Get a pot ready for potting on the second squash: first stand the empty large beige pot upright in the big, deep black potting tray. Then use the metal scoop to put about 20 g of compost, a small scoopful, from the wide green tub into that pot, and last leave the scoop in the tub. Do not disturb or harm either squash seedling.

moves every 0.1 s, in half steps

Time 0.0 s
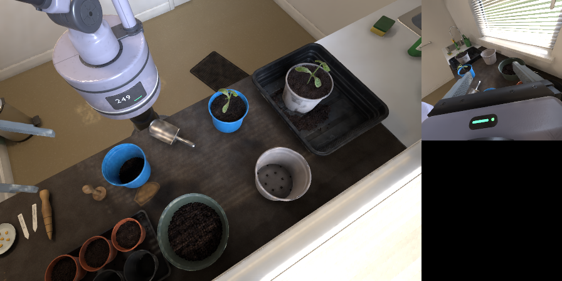C567 R409606283593536498496505400110e372542349

hold
R506502500
R515504499503504501495
R531508497504508505500
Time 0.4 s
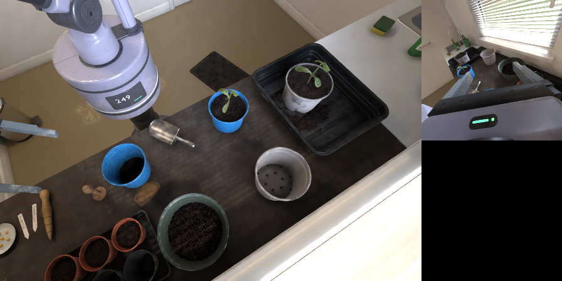C567 R411607283593537496494506400106e373541349

R550512497507510506488
R571518495510514509500
R586526496511520513493
R597528496512526515500
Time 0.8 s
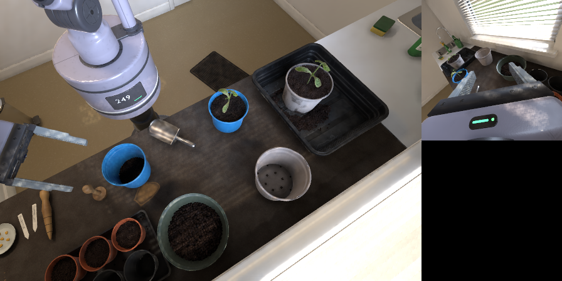C567 R427611282589544489481513403091e381537352

R599528497514528514494
R601530497514528514500
R601532497514528514493
R600532499514528514500
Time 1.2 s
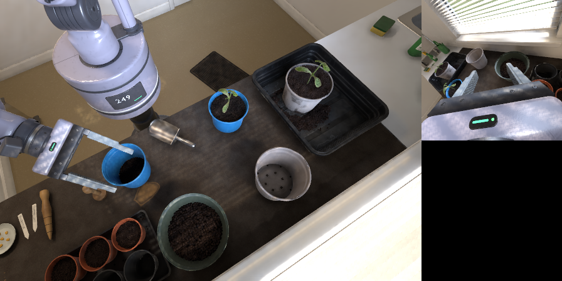C567 R450618281581554477461521410078e393532358

R599530502512528515493
R599530502512528515500
R599532502514528514493
R598534504513530512500
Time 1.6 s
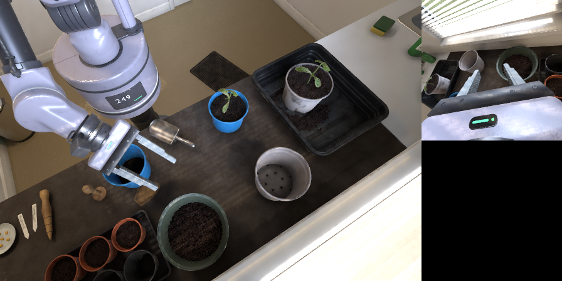C567 R471626280569565469442525423064e405531361

R596534507511530513493
R597536509509528512500
R598538511505530509493
R596542511504530505500
